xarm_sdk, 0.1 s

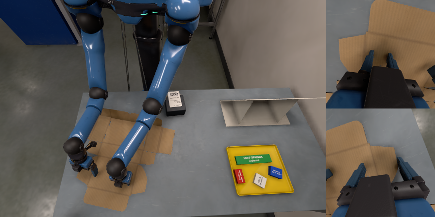R 705 -145 28, 38 1 -93, -6 -100 -3, 94. L 715 63 17, 21 0 -98, 1 -100 0, 40. Base. Camera 698 253 894, -45 -8 -89, -19 98 2
right.set_servo_cartesian([704.6, -145.5, 28.0, -178.0, -22.0, -4.1])
right.set_gripper_position(850)
left.set_servo_cartesian([715.1, 62.6, 17.4, -179.8, -12.3, 0.6])
left.set_gripper_position(360)
base.move(0.0, 0.0, 0.0)

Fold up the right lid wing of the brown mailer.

right.set_servo_cartesian([704.1, -140.4, 34.6, -177.0, -21.8, -4.3])
right.set_gripper_position(845)
left.set_servo_cartesian([714.0, 61.5, 7.0, -180.1, -12.0, 0.7])
left.set_gripper_position(361)
base.move(-0.1, 0.0, 0.0)
